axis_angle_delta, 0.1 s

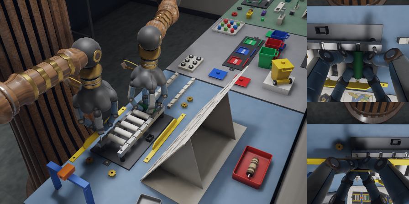R 356 -141 120, 0 0 -100, 70 72 0, 5, tips 0 -12 178, 12 0 178, 0 13 178, -12 0 178. L 393 80 64, -1 -10 -99, -72 69 -6, 33, tips 0 27 177, 26 0 178, 1 -25 177, -23 5 176. Base. Camera 917 -655 827, -43 64 -63, 84 54 -3

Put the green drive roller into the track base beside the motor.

right position: 0.0 0.0 0.0; rotation: -0.99 -0.11 -0.01 0.1; gripper: 0.0; thumb: -0.1 1.3 -0.8; index: -1.4 0.9 -0.8; middle: 0.9 -1.4 -0.8; ring: 1.6 -1.0 -1.0
left position: 0.0 0.0 -0.1; rotation: -0.27 0.59 -0.76 0.3; gripper: 3.8; thumb: 0.0 0.2 0.0; index: 0.2 0.0 0.0; middle: -0.1 -0.4 0.1; ring: -0.3 -0.2 0.0
base: 0.0 0.0 0.0
